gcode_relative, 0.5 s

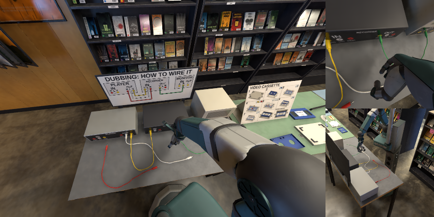R 153 401 93, -60 -13 -79, 78 14 -61, 14, tips 17 27 106, 17 67 108, 6 43 74. Base. Head 57 51. Camera -19 237 750, 34 52 -78, 84 -54 0

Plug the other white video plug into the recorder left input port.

G91 G1 X9.8 Y-16.3 Z-1.2 A-4.4 B-0.3 C-18.7 S13.6
